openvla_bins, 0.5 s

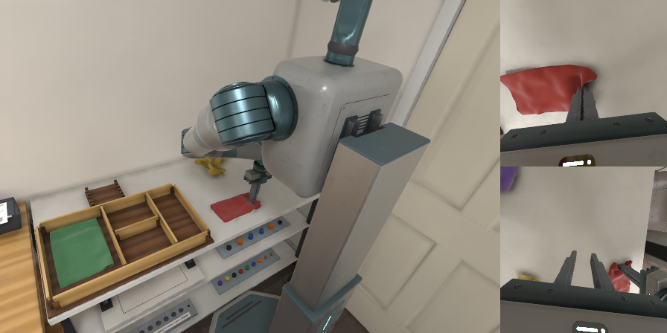R 46 -61 1437, -9 94 33, 32 34 -88, 34. L 11 155 1300, -19 84 51, 78 -18 60, 3. Base. Camera 855, 12 -82 -56

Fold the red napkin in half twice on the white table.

128 128 128 128 128 128 67 132 113 119 135 134 121 0 128 128 128
